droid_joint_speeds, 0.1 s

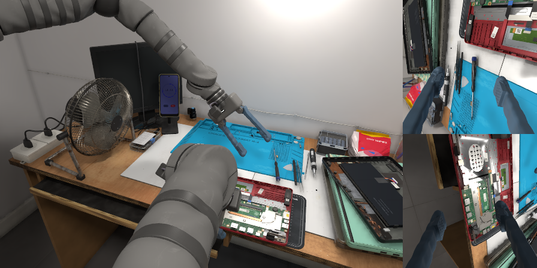R joints 73 37 -89 101 -125 57 -97, 576 -24 127, 29 49 -82, 42 70 57, 80. L joints 102 31 -148 74 -158 -10 11, 745 232 117, 57 -42 -70, -61 36 -71, 80. Camera 441 -439 568, 18 85 -50, 98 -20 1

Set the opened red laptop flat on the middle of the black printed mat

[0.00, 0.01, 0.00, 0.03, -0.05, 0.00, 0.06, 0.36, 0.01, 0.01, 0.00, 0.01, -0.02, 0.00, 0.01, 0.36]
